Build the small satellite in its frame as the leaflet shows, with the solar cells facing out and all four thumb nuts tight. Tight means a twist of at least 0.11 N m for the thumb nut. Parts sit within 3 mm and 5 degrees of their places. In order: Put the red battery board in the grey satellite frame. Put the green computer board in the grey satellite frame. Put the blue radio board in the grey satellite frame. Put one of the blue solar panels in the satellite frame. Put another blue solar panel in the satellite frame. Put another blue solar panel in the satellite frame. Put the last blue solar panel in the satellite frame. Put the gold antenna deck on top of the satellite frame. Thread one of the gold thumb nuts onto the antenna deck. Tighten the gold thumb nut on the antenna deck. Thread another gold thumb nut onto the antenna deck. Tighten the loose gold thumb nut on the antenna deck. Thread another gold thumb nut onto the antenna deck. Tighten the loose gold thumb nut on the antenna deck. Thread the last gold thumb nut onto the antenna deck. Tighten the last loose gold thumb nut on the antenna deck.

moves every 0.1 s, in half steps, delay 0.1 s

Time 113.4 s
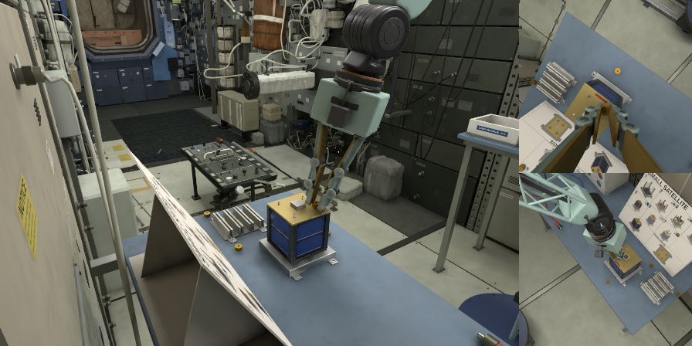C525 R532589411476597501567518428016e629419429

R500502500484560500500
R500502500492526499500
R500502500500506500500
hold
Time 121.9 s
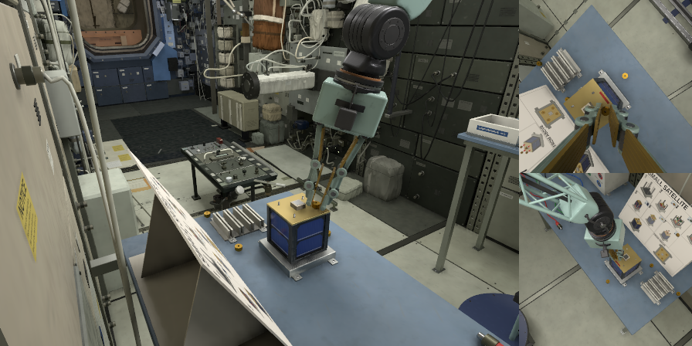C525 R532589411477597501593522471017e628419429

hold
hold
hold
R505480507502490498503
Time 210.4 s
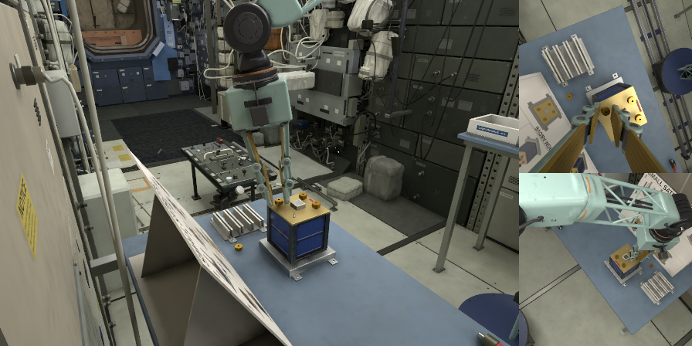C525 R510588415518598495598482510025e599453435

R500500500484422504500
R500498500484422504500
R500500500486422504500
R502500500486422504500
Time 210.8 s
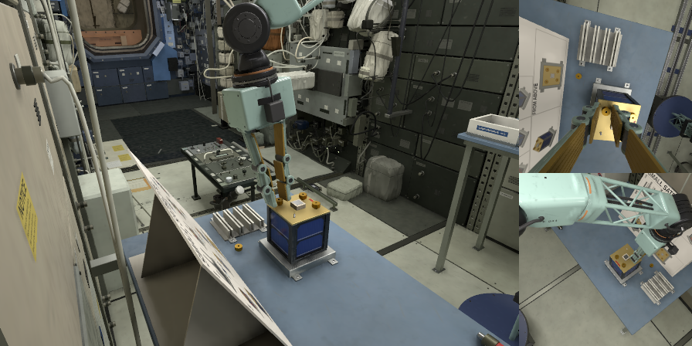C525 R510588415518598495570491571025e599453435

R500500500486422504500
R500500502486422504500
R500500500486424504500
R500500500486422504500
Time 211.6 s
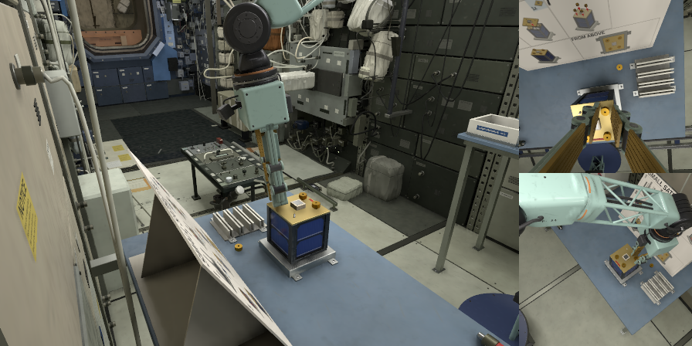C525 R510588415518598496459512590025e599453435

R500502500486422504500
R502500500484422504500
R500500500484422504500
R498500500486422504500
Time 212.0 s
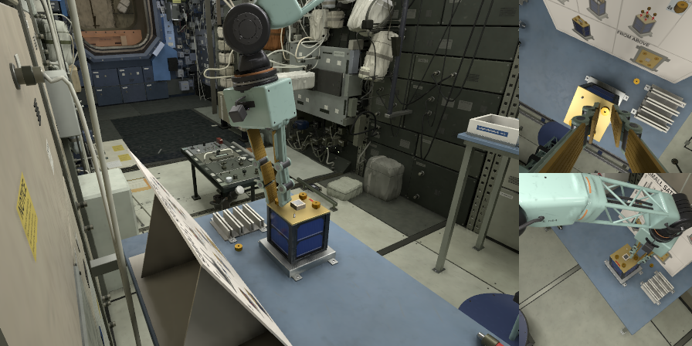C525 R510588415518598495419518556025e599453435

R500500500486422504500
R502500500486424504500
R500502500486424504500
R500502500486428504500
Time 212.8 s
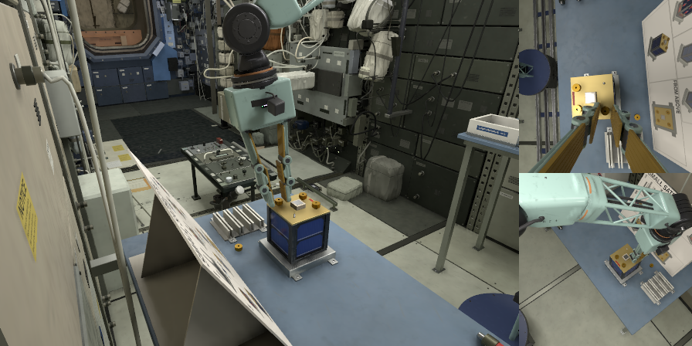C525 R510589415518598496406516470025e599453434

hold
hold
hold
hold
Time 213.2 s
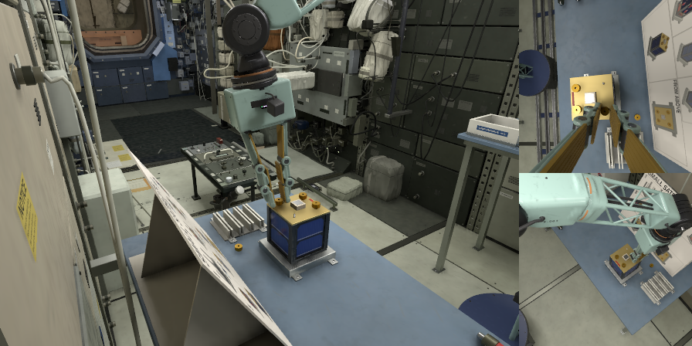C525 R510589415519598496406516471017e599453435

hold
R498500500500506502496
R498500500506532499500
R498500500512562496500
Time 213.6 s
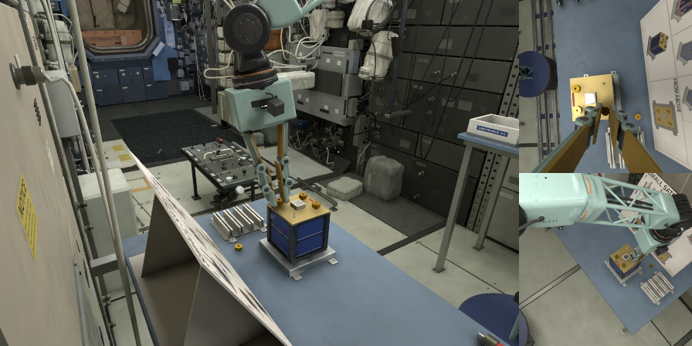C525 R510589415518598495402517488016e599453435

R498500500514576496500
R498500500514580498500
R498500500516580498500
R498500500516580496500
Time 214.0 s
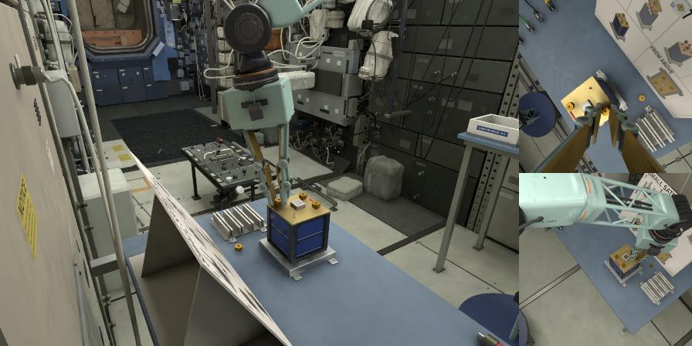C525 R510589415518598496414518547016e599452435

R498500498513580494500
R498500500514580496500
R498500500514578496500
R498500500516578498500
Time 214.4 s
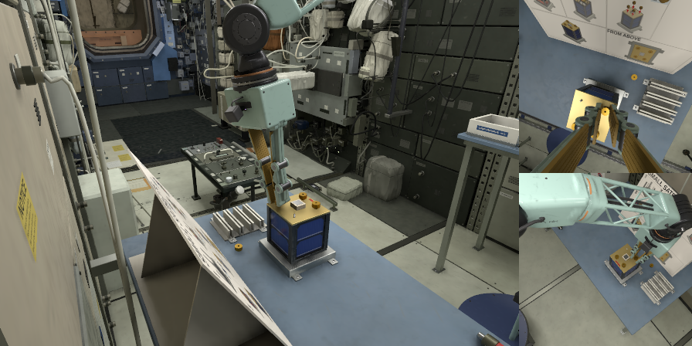C525 R510589415518598495456512589016e599453435

R498500500516580498500
R498500500514580496500
R498500500514580496500
R498500500514578496500
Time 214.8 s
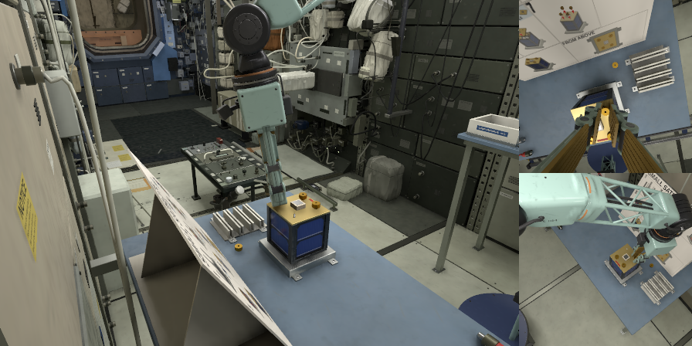C525 R510589415519598495508503600016e599453435

R498500500516578498500
R500500500514578498490
R500500500512570496500
R498500500512560496500
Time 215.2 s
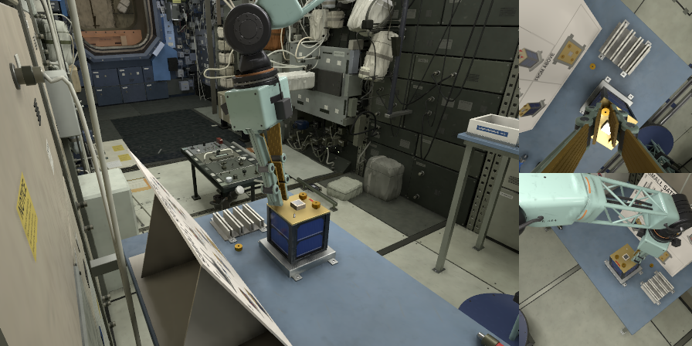C525 R510589415517598495561493579016e599452435

R498500500512556496500
R500500500512554496500
R500500500510554497500
R498500500510556497500
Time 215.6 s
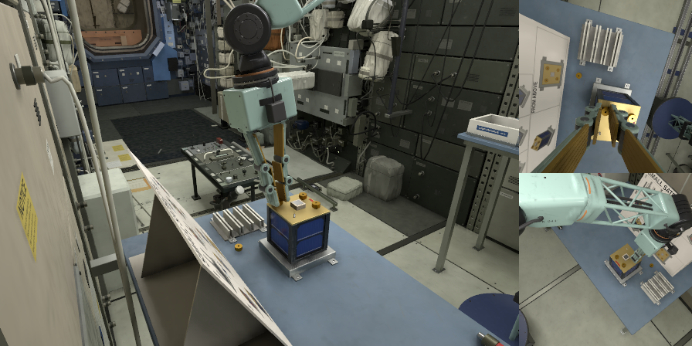C525 R510589415518598495588487546016e599453435

R498500500512556496500
R498500500512556496500
R498500498512556496500
R498500498510556497500
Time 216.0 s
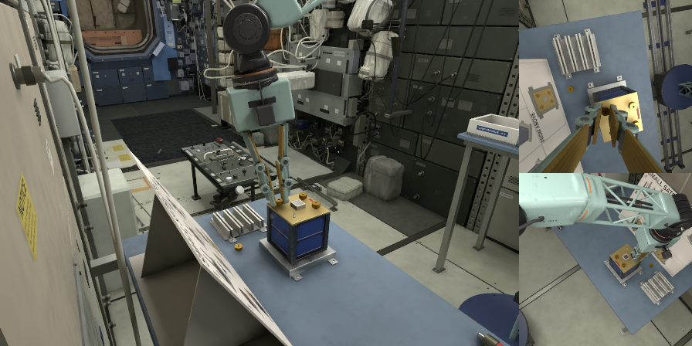C525 R510589415518598496598482499016e599453435

R498500500510556499500
R498500500510554499500
R498500500506534499500
R498502498
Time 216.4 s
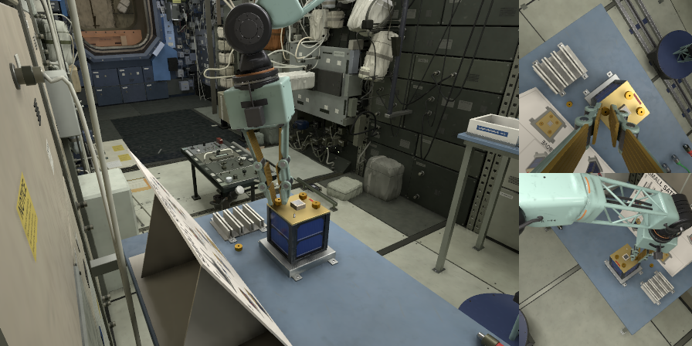C525 R510589415518598495593482469017e599453435

R498502500500502500500
hold
R498502500500500500510
hold
hold
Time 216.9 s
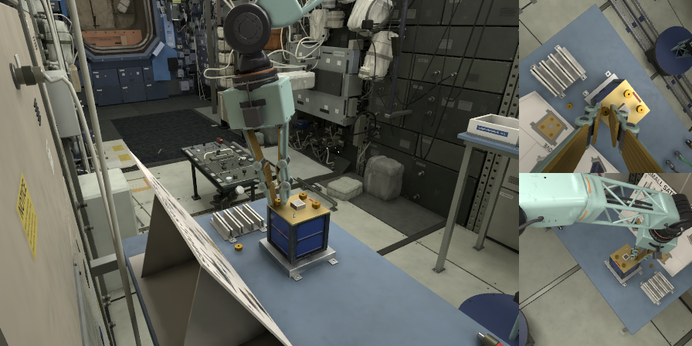C525 R510589415518598495593482468020e599453435

hold
hold
hold
R496478501499488504503
R492456499497474508500
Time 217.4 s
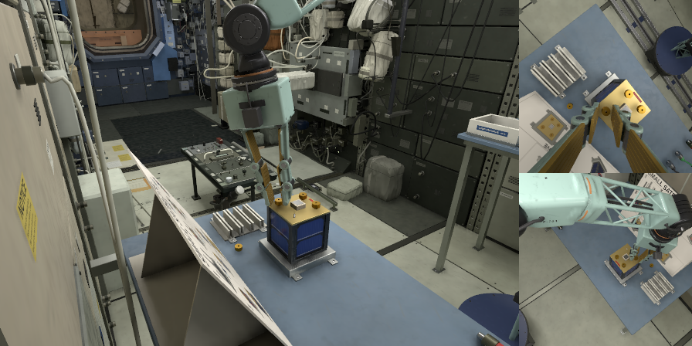C525 R509589415518598495593482469029e600452435

R484450500498454514500
R476464499498436518500
R473474497498428518500
R472476500498426516500
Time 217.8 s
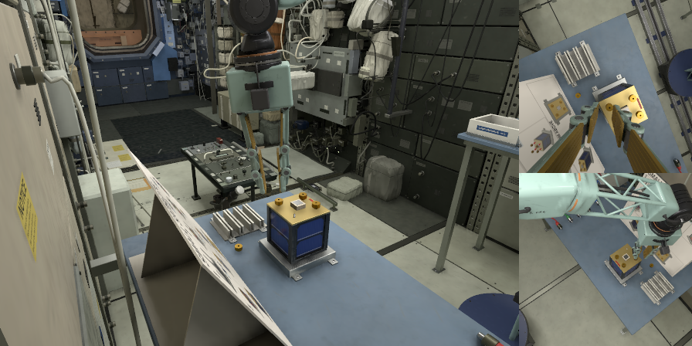C525 R505579415507600498599494515030e605444434

R467482498500426512500
R464492499501426510500
R467502498501426506500
R474512499500426502500
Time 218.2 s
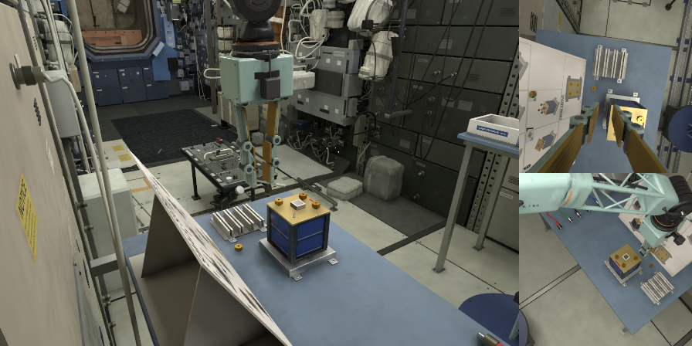C525 R498576415500600500580500561030e604445433

R478524501500426502500
R482528500500424502500
R486530500500424502500
R488534498500426502500
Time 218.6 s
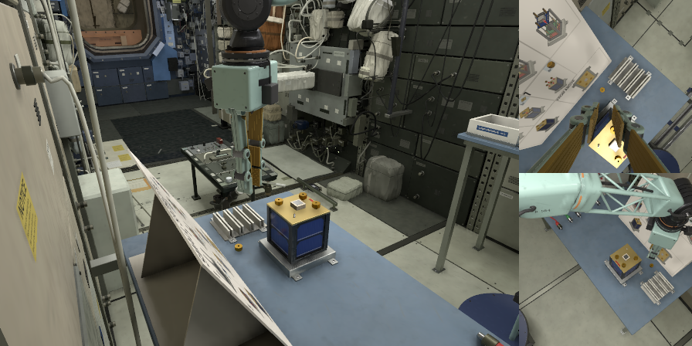C525 R494581415501600500533500594030e600451433

R490534499498426502500
R490536499498426500500
R490538501500426500500
R492538499500426502500
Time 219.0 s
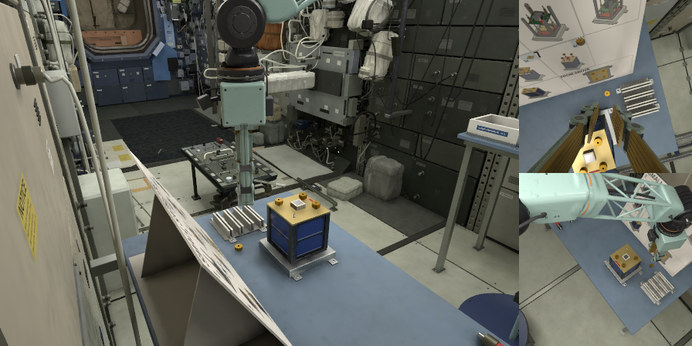C525 R491589415501600500477501597030e597457432

R494538501500424502500
R492540501500424502500
R492540499500426502500
R494538499500426502500
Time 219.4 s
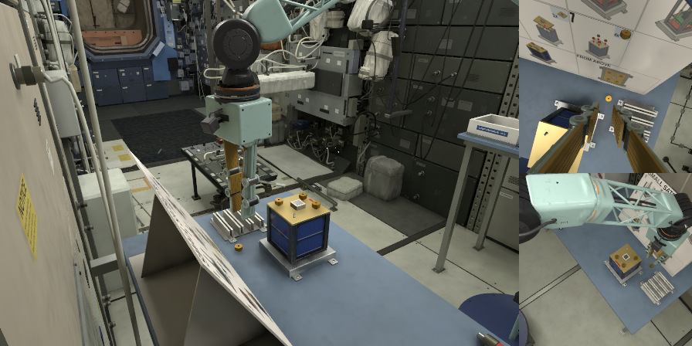C525 R490599415500600500422500563030e594463432

R492538499500426500500
R492538501498426500500
R492536501498432502500
R494534501500440502500
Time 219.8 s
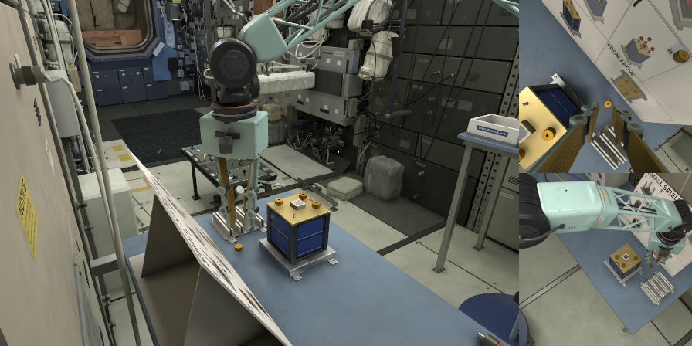C525 R488606415501600500402501519030e591469432

R496528499500452502500
R498524498500464502500
R498524500500474502500
R498526500500484500500
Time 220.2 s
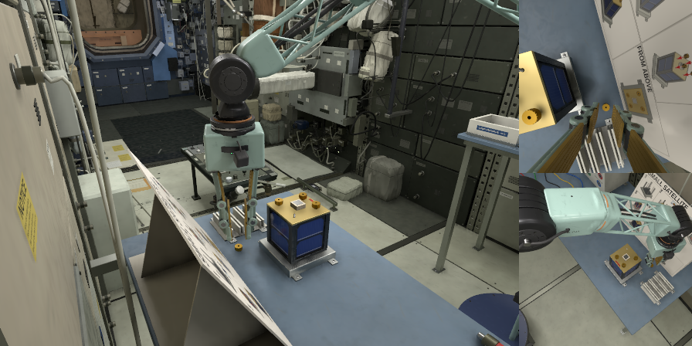C525 R487613415500600500402500482030e590472431

R500516500500494500500
R500504500
hold
hold
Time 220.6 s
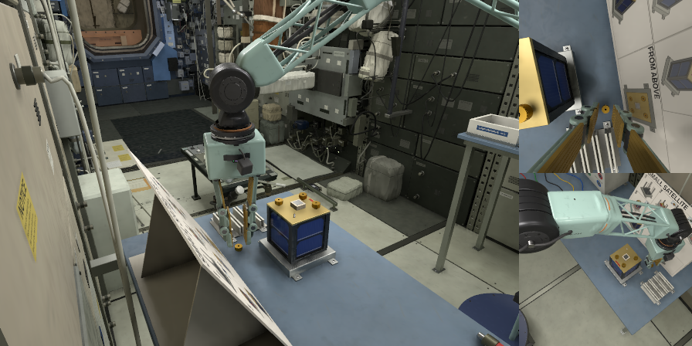C525 R487615415500600500402500480030e589473431

R500512500
R498522500
R498526500
R500518500
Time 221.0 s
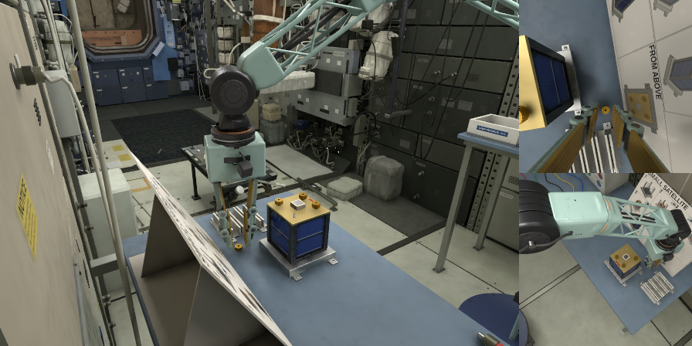C525 R487619415500600500402500480030e588476431

hold
R500504500
hold
R500500500500498500480
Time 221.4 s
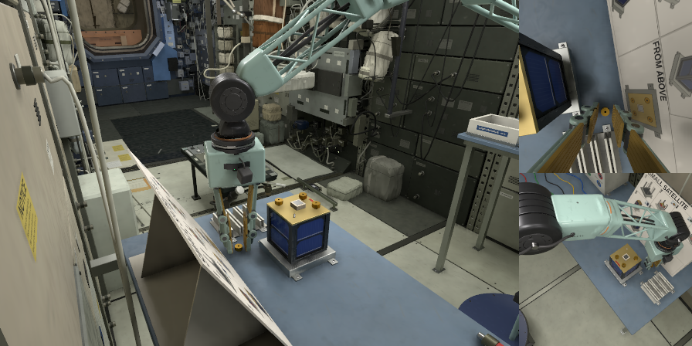C525 R487620415500600500402500480030e588476431

hold
hold
hold
hold
